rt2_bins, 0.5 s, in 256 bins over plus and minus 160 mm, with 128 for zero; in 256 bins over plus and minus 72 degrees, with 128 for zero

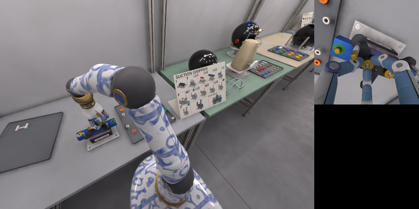R 479 199 118, 0 0 -100, 10 100 0, 15, tips 0 -14 146, 16 7 146, -12 8 145. Base. Head -30 47. Camera 9 111 657, 59 -34 -73, -50 -87 0

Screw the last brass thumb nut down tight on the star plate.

0 128 128 128 128 128 128 209 128 104 139 159 137 145 104 145 144 128 128 128 128 128
